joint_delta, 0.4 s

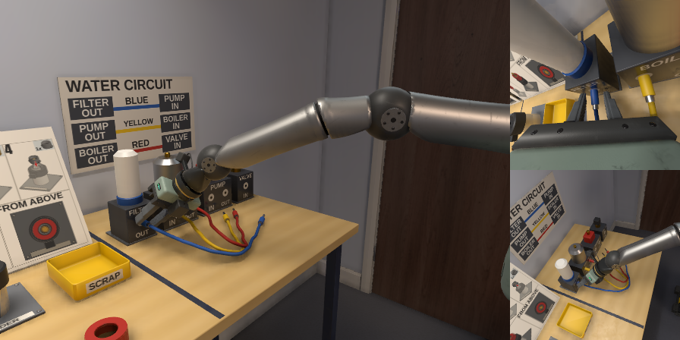R joints -34 75 -8 39 13 18 37, 797 466 56, 64 39 -66, -1 -86 -51, 32. Torso joints 505. Camera 105 876 386, 64 -73 -26, -75 -66 0

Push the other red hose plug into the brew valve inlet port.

R495414502641503458492500
